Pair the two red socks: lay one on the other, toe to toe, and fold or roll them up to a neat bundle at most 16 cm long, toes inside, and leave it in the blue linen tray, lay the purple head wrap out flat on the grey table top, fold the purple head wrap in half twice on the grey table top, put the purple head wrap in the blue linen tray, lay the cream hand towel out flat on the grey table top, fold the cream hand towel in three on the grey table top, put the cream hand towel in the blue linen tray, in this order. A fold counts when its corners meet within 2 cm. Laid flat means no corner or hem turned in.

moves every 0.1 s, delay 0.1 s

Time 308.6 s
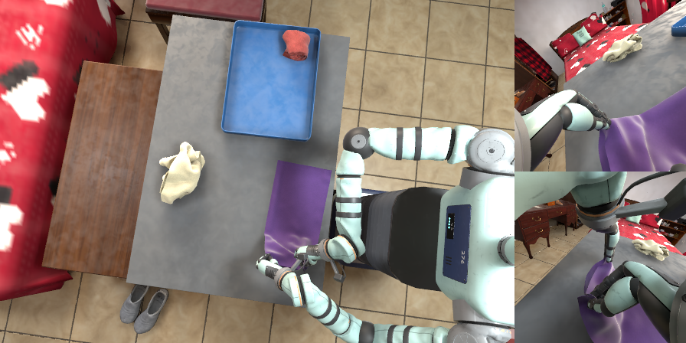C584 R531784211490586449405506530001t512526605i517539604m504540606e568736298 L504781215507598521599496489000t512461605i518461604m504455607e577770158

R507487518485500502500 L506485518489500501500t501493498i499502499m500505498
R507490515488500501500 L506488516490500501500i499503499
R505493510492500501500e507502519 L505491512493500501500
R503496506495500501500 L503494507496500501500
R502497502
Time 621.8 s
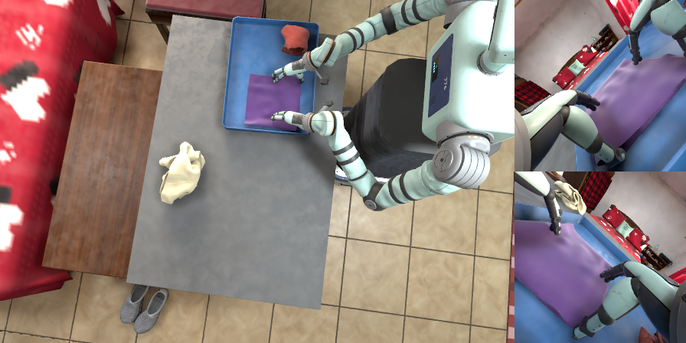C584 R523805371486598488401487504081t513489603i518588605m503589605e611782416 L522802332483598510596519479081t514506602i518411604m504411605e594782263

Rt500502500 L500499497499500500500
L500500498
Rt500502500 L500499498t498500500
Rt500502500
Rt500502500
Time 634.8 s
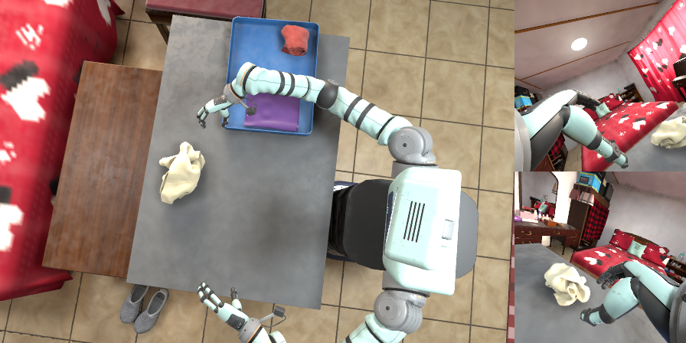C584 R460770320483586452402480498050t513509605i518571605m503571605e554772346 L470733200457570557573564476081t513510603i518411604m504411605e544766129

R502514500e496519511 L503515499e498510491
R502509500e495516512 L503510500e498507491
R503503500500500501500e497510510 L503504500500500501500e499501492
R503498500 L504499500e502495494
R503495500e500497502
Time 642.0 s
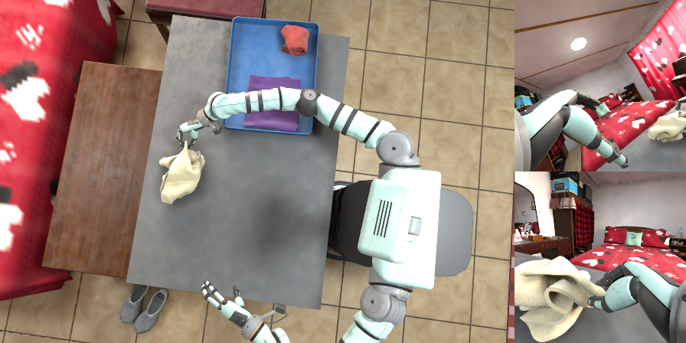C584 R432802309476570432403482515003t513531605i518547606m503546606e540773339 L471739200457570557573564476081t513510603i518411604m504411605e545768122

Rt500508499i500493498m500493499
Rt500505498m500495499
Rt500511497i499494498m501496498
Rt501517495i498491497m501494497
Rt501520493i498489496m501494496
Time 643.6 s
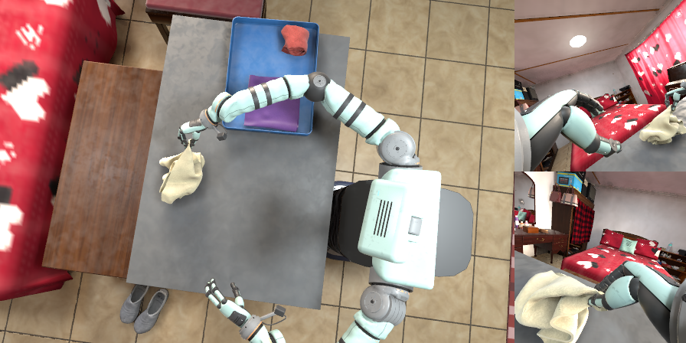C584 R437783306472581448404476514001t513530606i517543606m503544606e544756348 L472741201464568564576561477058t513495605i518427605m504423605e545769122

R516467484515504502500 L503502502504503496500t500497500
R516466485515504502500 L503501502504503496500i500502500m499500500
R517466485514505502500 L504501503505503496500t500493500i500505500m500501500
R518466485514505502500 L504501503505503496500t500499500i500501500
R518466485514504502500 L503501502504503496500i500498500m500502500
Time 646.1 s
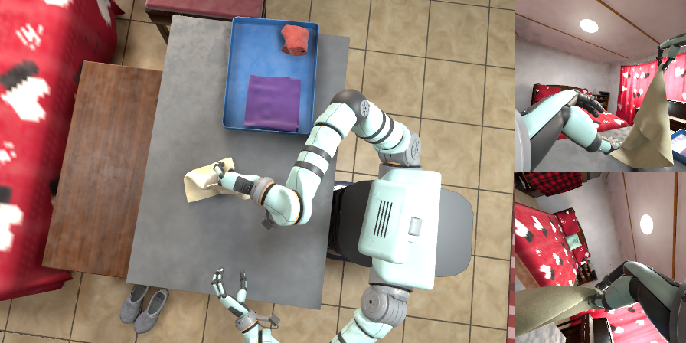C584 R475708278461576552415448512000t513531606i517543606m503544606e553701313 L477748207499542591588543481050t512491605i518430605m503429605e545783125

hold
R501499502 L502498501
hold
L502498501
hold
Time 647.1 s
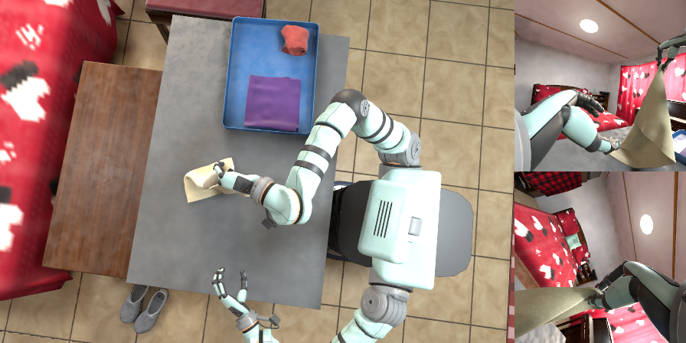C584 R474708279461576552415448512000t513531606i517543606m503544606e553701313 L477748207499542591588543481050t512491605i518430605m503429605e545783125

R505479500e502485497 L504479500e505477501
R505476500500500501500e502482497 L504476501e505474503
R504473501e503480496 L503472501e504471504
R502473501e502482495 L502472501e503472504
R500475501500499500500e502483495 L500475501e502474504
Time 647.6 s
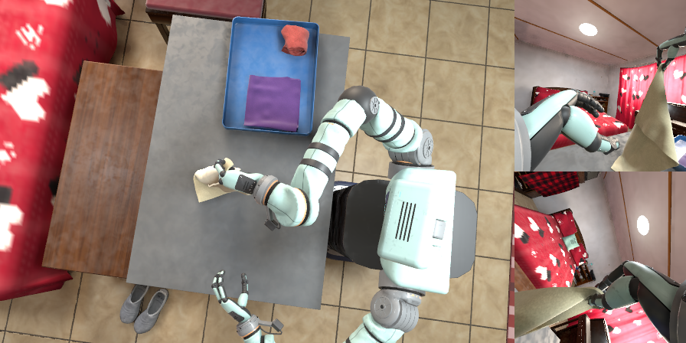C584 R476696278460575553416447512000t513531606i517543606m503544606e556691311 L479736207499542591588544481050t512491605i518430605m503429605e548770125

R500480501e502484496 L500479501499500501500e503478505
R501481501e501484496 L501480500e503480505
R502479501e501484496 L501479501500500500500e503479505
R502478501e501484495 L501478501e503478505
R501480501e501484495 L501480501e503480505
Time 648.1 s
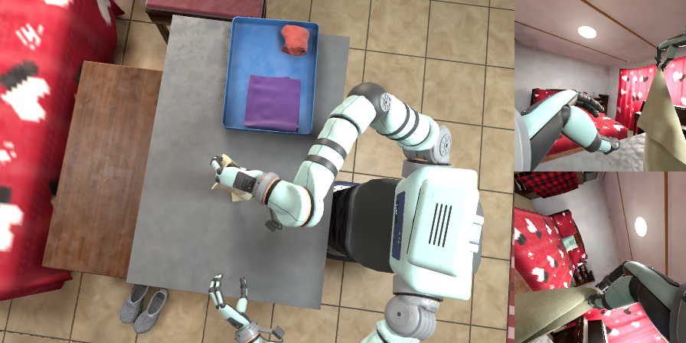C584 R476684278460575552416448511000t513531606i517543606m503544606e558681309 L478724207499542591588544480050t512491605i518430605m503429605e550756127

R501481501e501485495 L501481501e503481505
R501480502e501486495 L501480501e502480505
R501481502e500487495 L501481501e502481505
R501482501e500487495 L501481501e502482505
R501482501e500487495 L501481501e502482506
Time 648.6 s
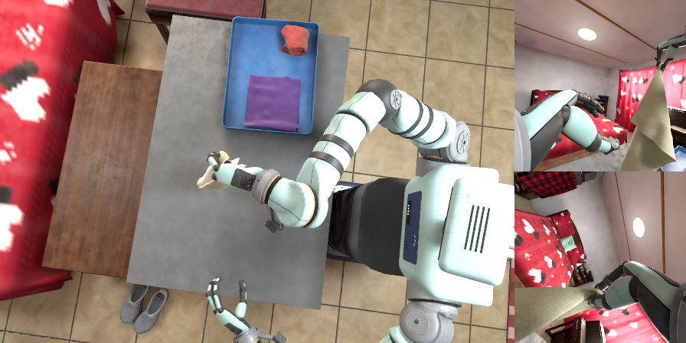C584 R476673278460575552416448511000t513531606i517543606m503544606e559672307 L478713207499542591588544480050t512491605i518430605m503429605e552744129

R501481502e499488495 L501480501e501480506
R501481501500500500500e499488495 L500481501e501480505
R500482502e499489494 L500481502e501481506
R500483501e498491495 L500483501500500499500e501482506
R500488501e497493497 L501487501e503485505
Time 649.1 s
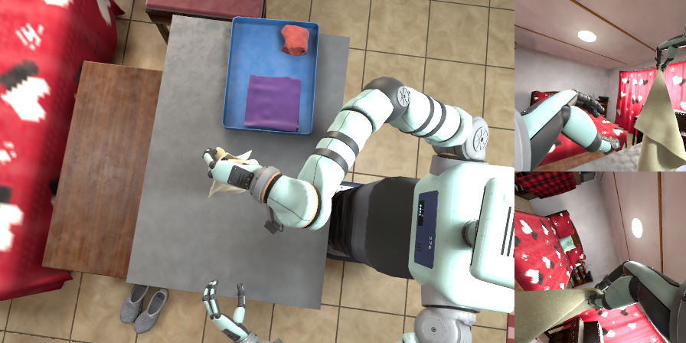C584 R475663278460575552415448511000t513531606i517543606m503544606e560664305 L478703207499542591588544481050t512491605i518430605m503429605e554734131

R500493502500500500500e495499498 L501493501e502491504
R501498502
R501500501 L500499501
R501498501500500500500
hold
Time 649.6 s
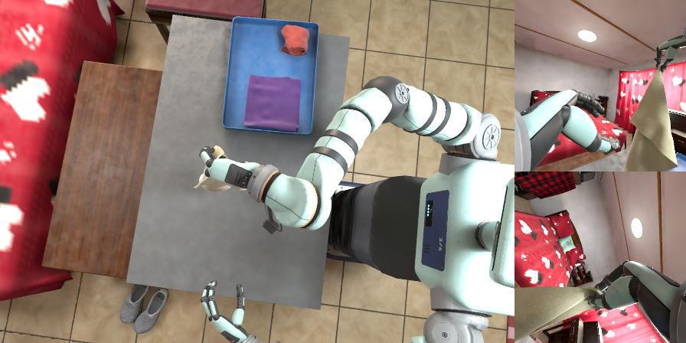C584 R474661279461576552415448511000t513531606i517543606m503544606e558663305 L477701207500542591588543480050t512491605i518430605m503429605e555729132

hold
L503497501
hold
hold
hold
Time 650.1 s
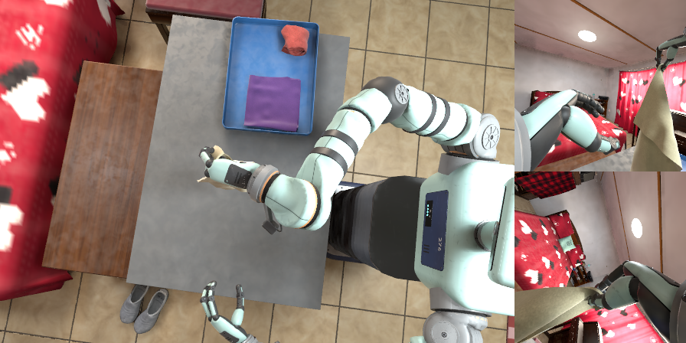C584 R474661279461576552415448511000t513531606i517543606m503544606e559663305 L477701207499542591588543480050t512491605i518430605m503429605e555729132

hold
hold
hold
hold
hold
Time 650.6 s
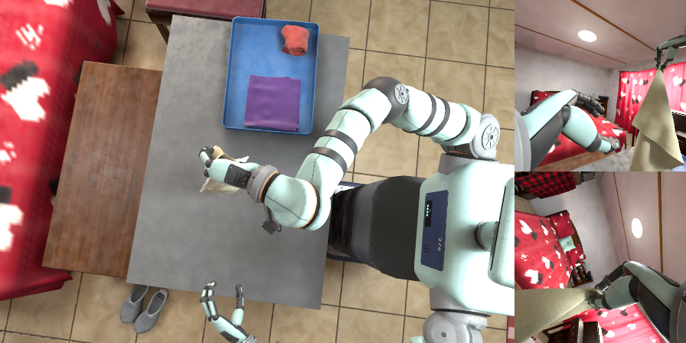C584 R474661279461576552415448511000t513531606i517543606m503544606e559663305 L477701207499542591588543480050t512491605i518430605m503429605e555729132

hold
hold
hold
hold
hold
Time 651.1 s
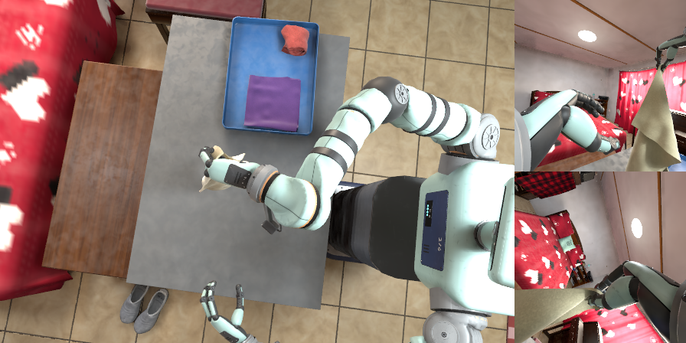C584 R474661279461576552415448511000t513531606i517543606m503544606e559663305 L477701207499542591588543480050t512491605i518430605m503429605e555729132

hold
hold
hold
hold
hold
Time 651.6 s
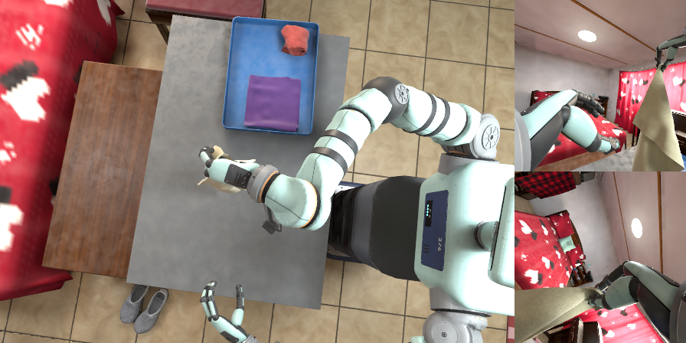C584 R474661279461576552415448511000t513531606i517543606m503544606e559663305 L477701207499542591588543480050t512491605i518430605m503429605e555729132

hold
hold
hold
hold
hold
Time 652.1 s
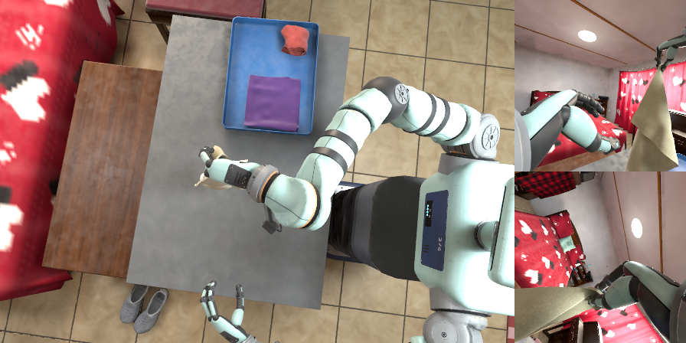C584 R474661279461576552415448511000t513531606i517543606m503544606e559663305 L477701207499542591588543480050t512491605i518430605m503429605e555729132

hold
hold
hold
hold
hold
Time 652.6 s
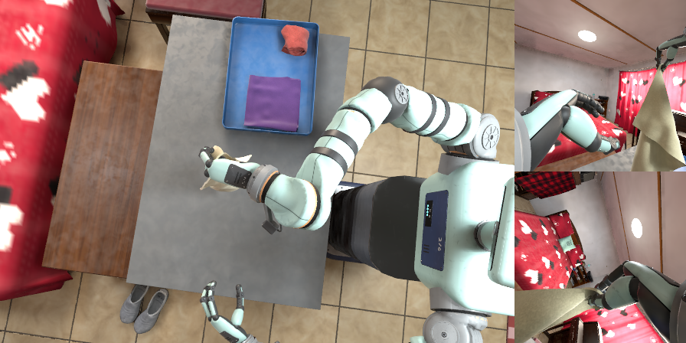C584 R474661279461576552415448511000t513531606i517543606m503544606e559663305 L477701207499542591588543480050t512491605i518430605m503429605e555729132

hold
hold
hold
hold
hold
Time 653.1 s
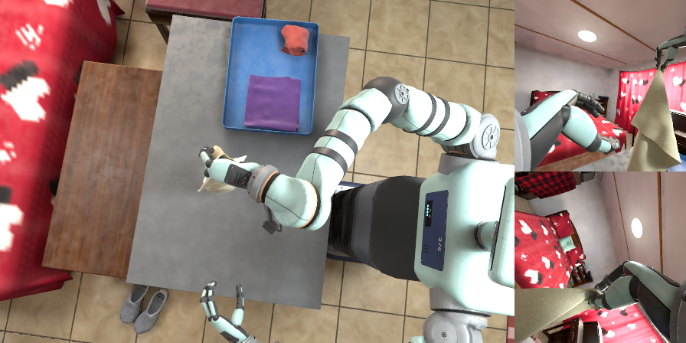C584 R474661279461576552415448511000t513531606i517543606m503544606e559663305 L477701207499542591588543480050t512491605i518430605m503429605e555729132

hold
hold
hold
hold
hold
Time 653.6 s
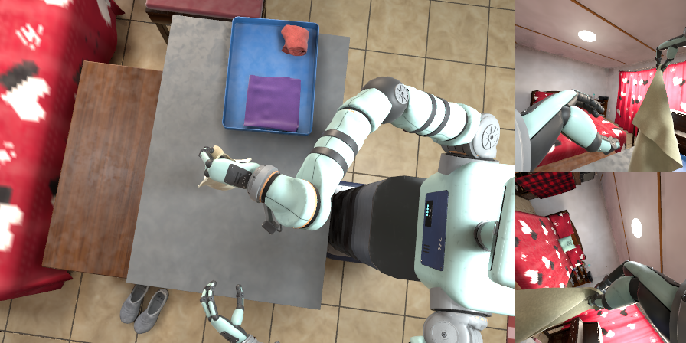C584 R474661279461576552415448511000t513531606i517543606m503544606e559663305 L477701207499542591588543480050t512491605i518430605m503429605e555729132

hold
hold
hold
hold
hold
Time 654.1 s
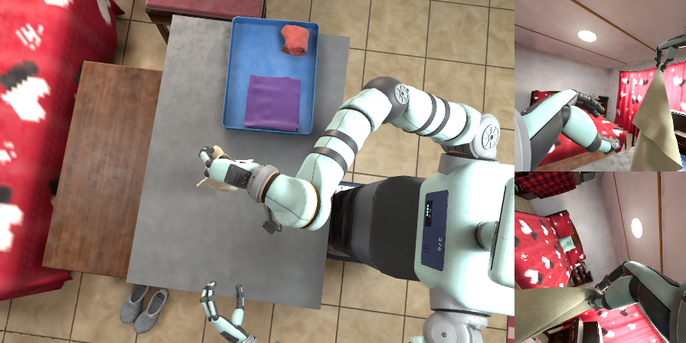C584 R474661279461576552415448511000t513531606i517543606m503544606e559663305 L477701207499542591588543480050t512491605i518430605m503429605e555729132

hold
hold
hold
hold
hold
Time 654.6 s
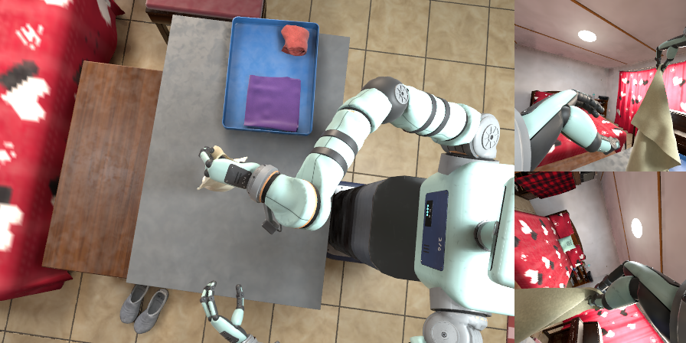C584 R474661279461576552415448511000t513531606i517543606m503544606e559663305 L477701207499542591588543480050t512491605i518430605m503429605e555729132

hold
hold
hold
hold
hold
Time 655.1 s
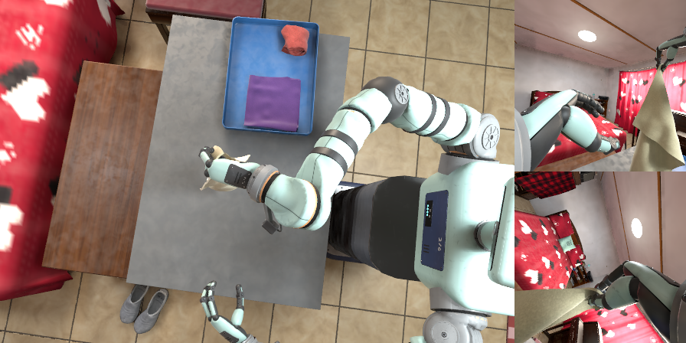C584 R474661279461576552415448511000t513531606i517543606m503544606e559663305 L477701207499542591588543480050t512491605i518430605m503429605e555729132

hold
hold
hold
hold
hold
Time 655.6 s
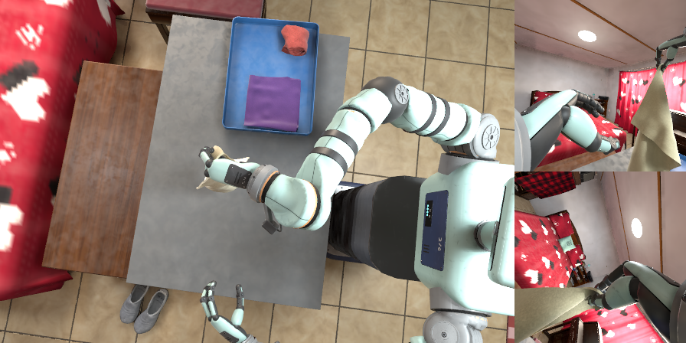C584 R474661279461576552415448511000t513531606i517543606m503544606e559663305 L477701207499542591588543480050t512491605i518430605m503429605e555729132

hold
hold
hold
hold
hold
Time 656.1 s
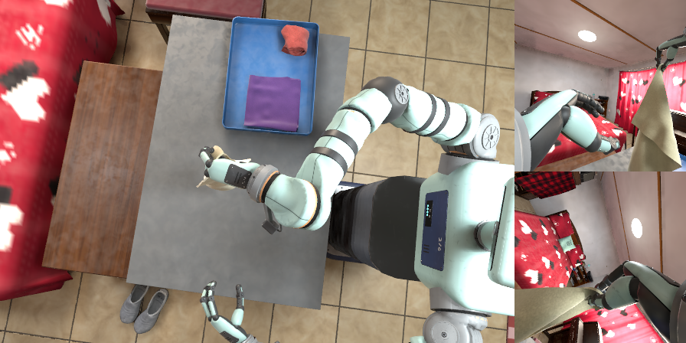C584 R474661279461576552415448511000t513531606i517543606m503544606e559663305 L477701207499542591588543480050t512491605i518430605m503429605e555729132

hold
hold
hold
hold
hold
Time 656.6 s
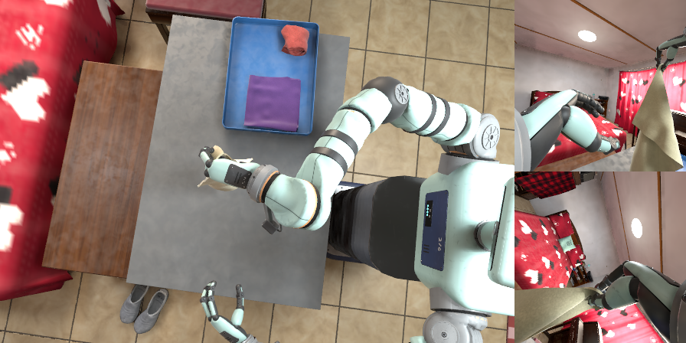C584 R474661279461576552415448511000t513531606i517543606m503544606e559663305 L477701207499542591588543480050t512491605i518430605m503429605e555729132

hold
hold
hold
hold
hold
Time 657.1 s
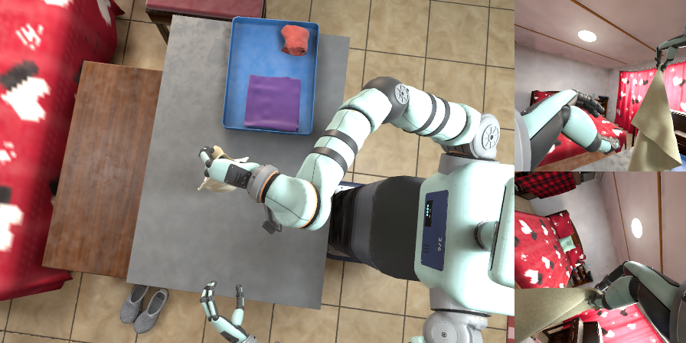C584 R474661279461576552415448511000t513531606i517543606m503544606e559663305 L477701207499542591588543480050t512491605i518430605m503429605e555729132

hold
hold
hold
hold
hold
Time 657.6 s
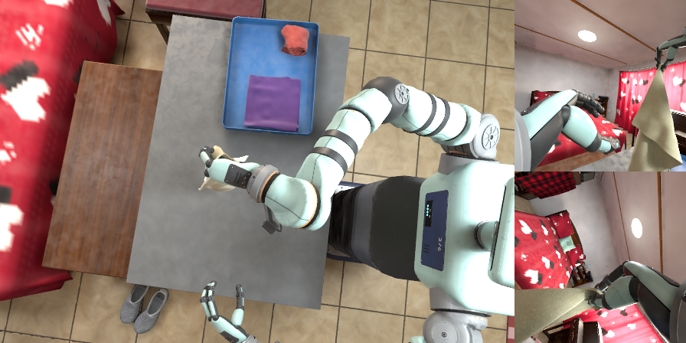C584 R474661279461576552415448511000t513531606i517543606m503544606e559663305 L477701207499542591588543480050t512491605i518430605m503429605e555729132

hold
hold
hold
hold
hold
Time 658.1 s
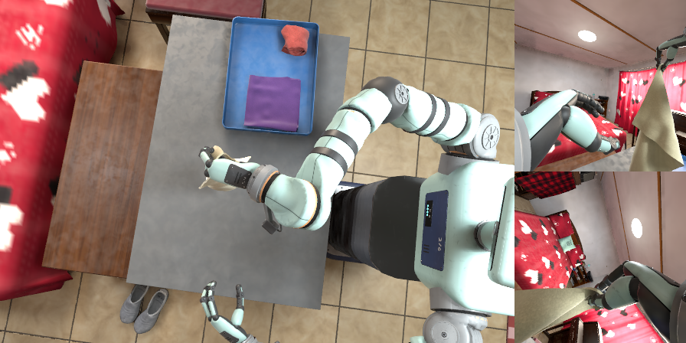C584 R474661279461576552415448511000t513531606i517543606m503544606e559663305 L477701207499542591588543480050t512491605i518430605m503429605e555729132

hold
R502498502500497500500 L500500505500501498500
R502498502500494500500 L498501508501502496500
R502499503500491500500 L496502512503503495500
R502498504499489500500 L495503515503505494500
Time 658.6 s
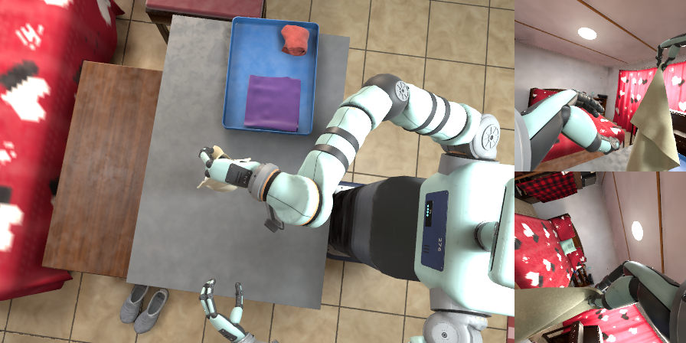C584 R474661278459576551415448507000t513531606i517543606m503544606e559663307 L477701209502541591589541479050t512491605i518430605m503429605e554729133

R502498504499488500500 L494504515503505494500
R502499503500488500500 L494504515503505494500
R502499503500488500500 L495504515503505493500
R502498503500488500500 L495504515503504493500
R502498503500488500500 L495505515503504493500
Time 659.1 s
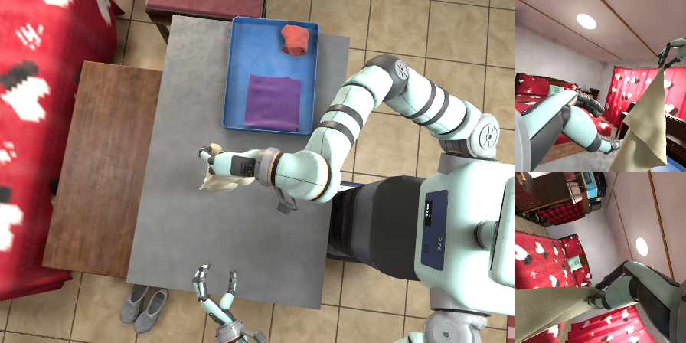C584 R473661279448576540415448488000t513531606i517544606m503544606e560665318 L473704217516534593591531473050t512491605i518430605m503429605e548730142

R501498504499488500500 L495504515503504493500
R501499504499488500500 L494504515503504493500
R501499504500488500500 L494504514503503493500
R501499503500488500500 L495504514503503493500
R501498502500488500500 L495505515503504493500
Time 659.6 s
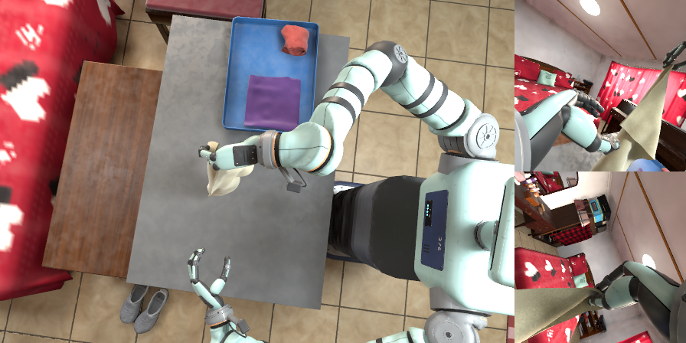C584 R472661280441576527420448469000t513531606i517544606m503544606e562669326 L469708225528525593592520467050t512491605i518430605m503429605e543730151

R501498503500488501500 L494505515503504493500
R501499503499488501500 L494505515502503493500
R501498503499488500500 L495504515502503493500
R501498503500488500500 L495504514502503493500
R502498502500489500500 L495503513502502493500
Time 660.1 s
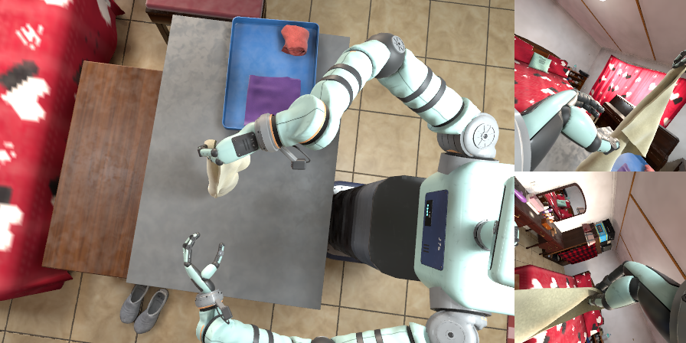C584 R472661280436575513430448452000t513531606i517544606m503544606e563673332 L465711233538516591592509461050t512491605i518430605m503429605e538729161

R501499502500490500500 L496503512502502494500
R501499501500492500500 L498502509502502495500
R501499501499495500500 L499501506501501497500
hold
hold
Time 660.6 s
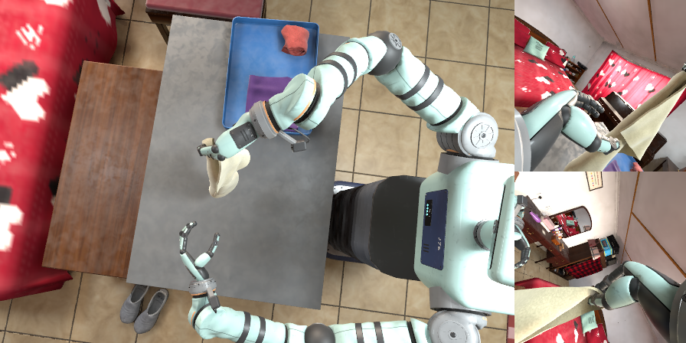C584 R471661280434576502438448441000t513531606i517544606m503543606e563676335 L463714239543508590590501457050t512491605i518430605m503429605e536726169

hold
hold
R502498500
R502498499
L502498499
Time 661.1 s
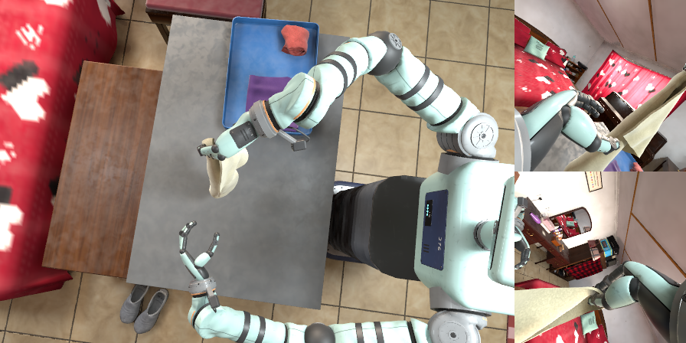C584 R471661280434575501439448441000t513531606i517544606m503543606e563676335 L463714239543508590590501457050t512491605i518430605m503429605e536726169

hold
hold
hold
hold
R502498500
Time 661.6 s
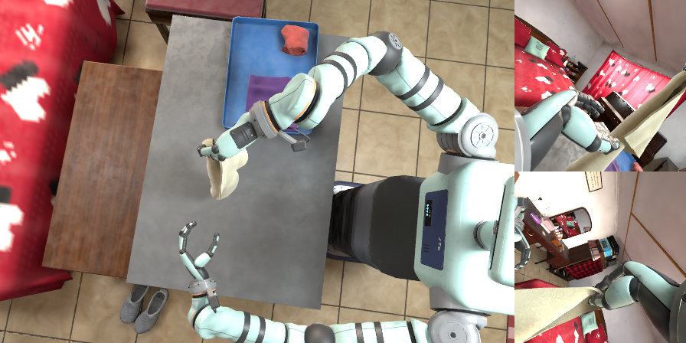C584 R471661280434575501439448441000t513531606i517544606m503543606e563676335 L463714239543508590590501457050t512491605i518430605m503429605e536726169

hold
hold
hold
hold
hold
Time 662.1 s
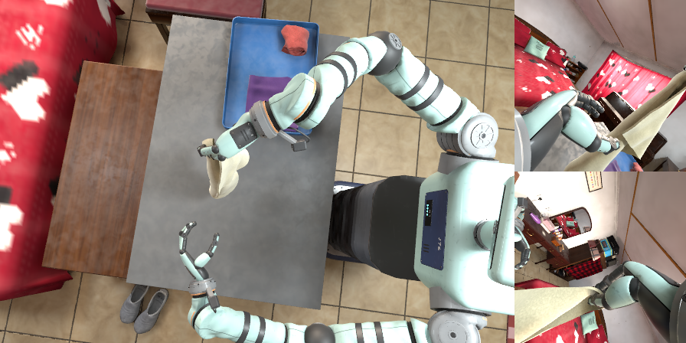C584 R471661280434575501439448441000t513531606i517544606m503543606e563676335 L463714239543508590590501457050t512491605i518430605m503429605e536726169

hold
hold
hold
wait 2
L505499506500498499500t500498500i500503500m500503500
L508500512501495499500t500495500i500505500m500505500
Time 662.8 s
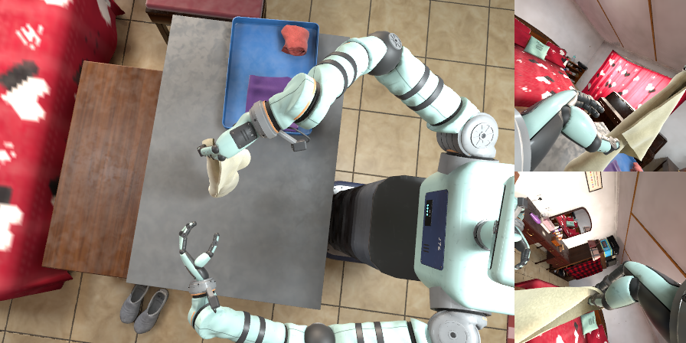C584 R471661280434575501439448441000t513531606i517544606m503543606e563676335 L463714239543508590590501457050t512491605i518430605m503429605e536726169

L510500518502494499500i500505500m500505500
L511500522502493499500t500496500i500505500m500505500
L511500524502494500500t500496500i500504500m500504500
L511500524502495500500i500502500m500501500
L510500525t500493499i500504499m500502499
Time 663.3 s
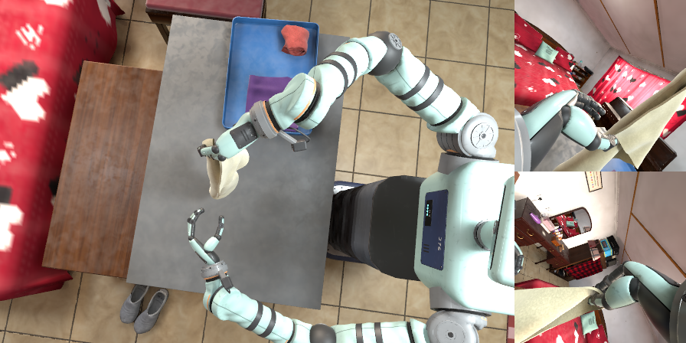C584 R471661280434575501439448441000t513531606i517544606m503543606e563676335 L467714249533505594594500467038t513486605i518436605m503436605e539733167

L508499525t500499500i500501500m500501500
L507499524
L507499521
L505498515500499500500
L504498510
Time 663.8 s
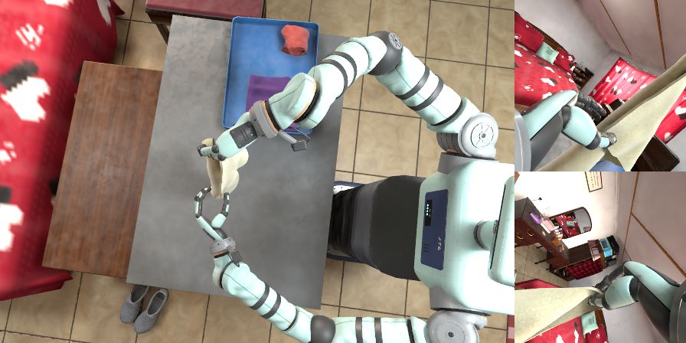C584 R471661280434576501439448441000t513531606i517544606m503543606e563676335 L470715262531504595595500469033t513484605i518438605m503437605e538734173

L503498505
hold
hold
hold
hold
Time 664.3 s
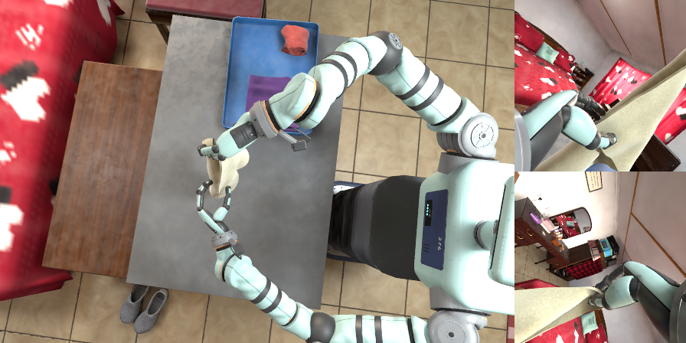C584 R471661280434575501439448441000t513531606i517544606m503543606e563676335 L471715265530504595595500470034t513484605i518438605m503437605e538734174

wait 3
Lt500498500i500501500m500502500
Lt500495500i500505500m500505500
Lm500505500
L502498500t500495500i500505500m500505500
Lt500495500i500505500m500505500
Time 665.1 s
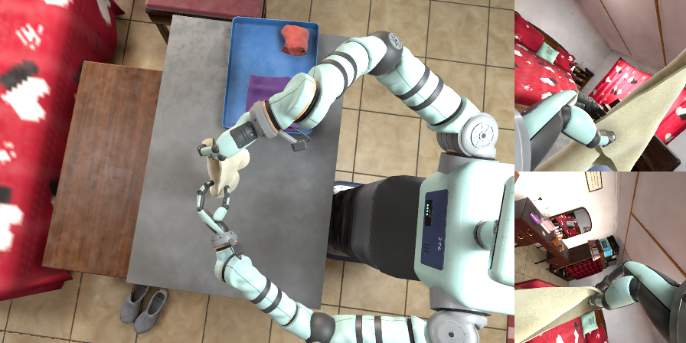C584 R471661280434575501439448441000t513531606i517544606m503543606e563676335 L471715265530504595595500470025t513480605i518442605m503442605e538734174

Lt500495500i500505500m500505500
Lt500495500i500505500m500506500
Lt500495500i500505500m500506500
Lt500495500i500505500m500506500
Lt500495500i500505500m500506500
